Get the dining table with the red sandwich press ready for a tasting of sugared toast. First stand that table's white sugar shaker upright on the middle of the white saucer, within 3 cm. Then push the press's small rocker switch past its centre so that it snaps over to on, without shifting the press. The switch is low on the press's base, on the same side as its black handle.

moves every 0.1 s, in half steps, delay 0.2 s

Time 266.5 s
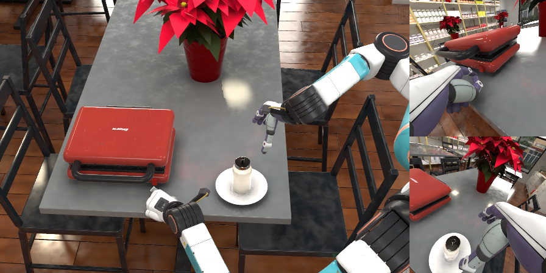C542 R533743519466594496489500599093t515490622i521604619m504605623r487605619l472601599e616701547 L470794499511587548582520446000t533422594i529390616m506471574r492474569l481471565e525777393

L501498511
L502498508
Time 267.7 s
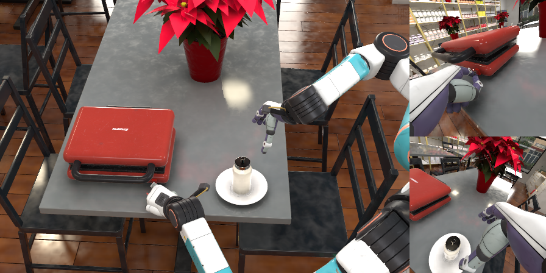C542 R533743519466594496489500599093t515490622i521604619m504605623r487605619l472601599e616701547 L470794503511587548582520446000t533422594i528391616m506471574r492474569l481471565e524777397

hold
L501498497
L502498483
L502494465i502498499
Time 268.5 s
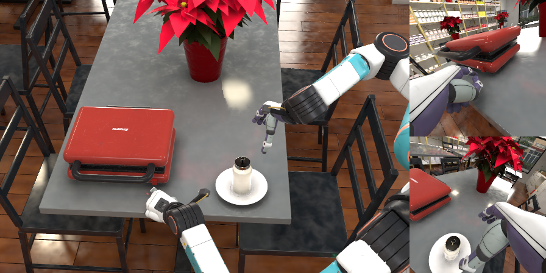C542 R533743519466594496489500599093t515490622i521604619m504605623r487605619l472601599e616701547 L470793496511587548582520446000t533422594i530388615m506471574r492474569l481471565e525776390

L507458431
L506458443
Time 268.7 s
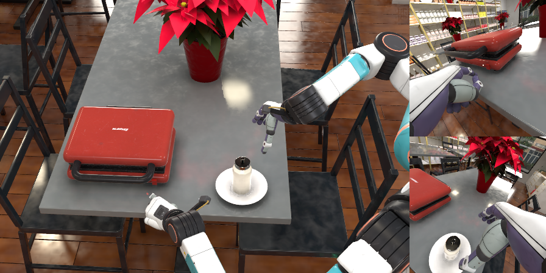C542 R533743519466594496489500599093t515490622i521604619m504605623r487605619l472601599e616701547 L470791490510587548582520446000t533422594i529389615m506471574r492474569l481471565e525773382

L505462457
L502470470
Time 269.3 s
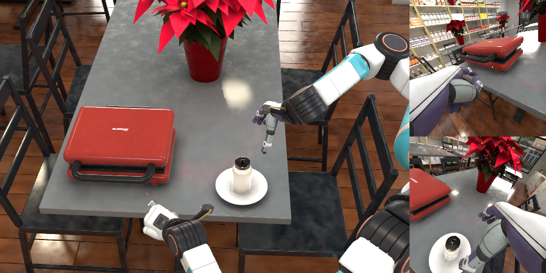C542 R533743519466594496489500599093t515490622i521604619m504605623r487605619l472601599e616701547 L472779473511587548582520446000t533422594i529390615m506471574r492474569l481471565e526764367

hold
hold
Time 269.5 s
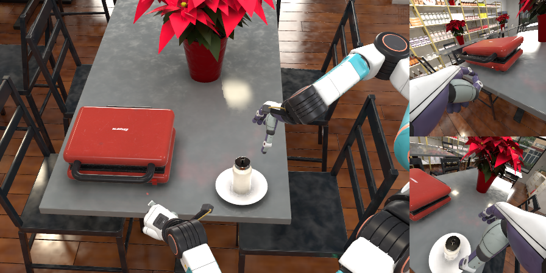C542 R533743519466594496489500599093t515490622i521604619m504605623r487605619l472601599e616701547 L472779473511587548582520446000t533422594i529390615m506471574r492474569l481471565e526764367

hold
hold
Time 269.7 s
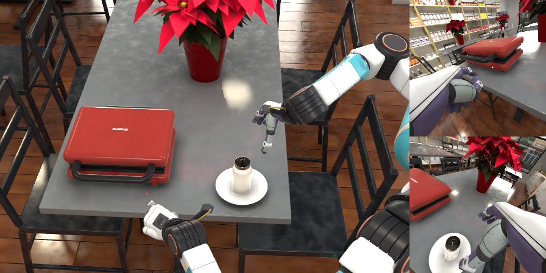C542 R533743519466594496489500599093t515490622i521604619m504605623r487605619l472601599e616701547 L472779473511587548582520446000t533422594i529390615m506471574r492474569l481471565e526764367

L502498499
hold
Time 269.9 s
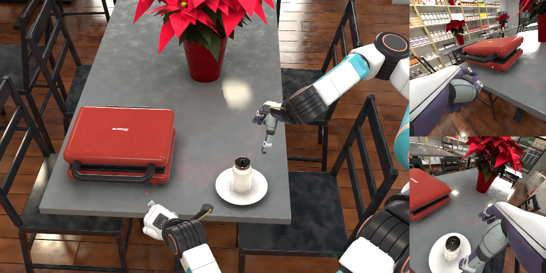C542 R533743519466594496489500599093t515490622i521604619m504605623r487605619l472601599e616701547 L472779473511587548582520446000t533422594i529390615m506471574r492474569l481471565e526764367

hold
hold
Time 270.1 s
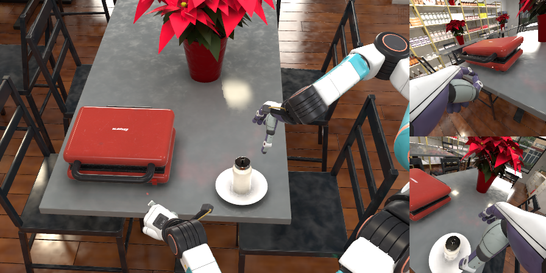C542 R533743519466594496489500599093t515490622i521604619m504605623r487605619l472601599e616701547 L472779473511587548582520446000t533422594i529390615m506471574r492474569l481471565e526764367

done
